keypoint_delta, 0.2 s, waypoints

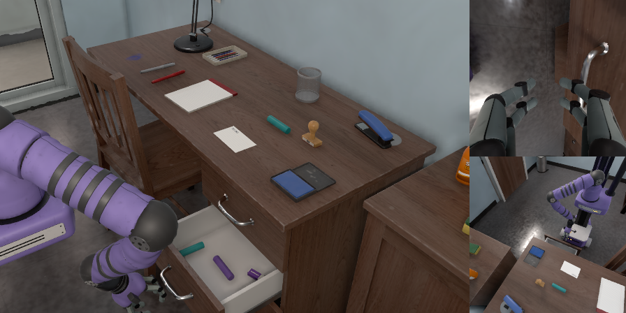R -230 1125 860, 41 87 29, 71 -50 50, 37, tips 18 -27 147, 18 26 146, -18 27 146, -18 -26 147. Camera 1159, 0 58 81, 100 -1 0

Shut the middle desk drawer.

R511499507497503498503498502t500500500i500500500m500501500r500500500
